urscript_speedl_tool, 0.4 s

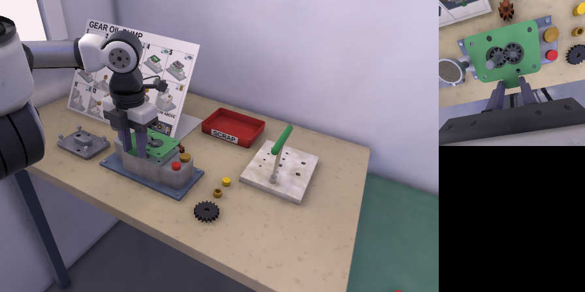R -165 415 553, 0 100 0, 88 0 -47, 31. Base. Camera 517, 4 58 81, 100 -7 0

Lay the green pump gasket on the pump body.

speedl(in_tool([0.000, 0.000, 0.008, 0.00, 0.00, 0.00]), a=5)
rq_move(189)
set_base([0.000, 0.000, 0.000])
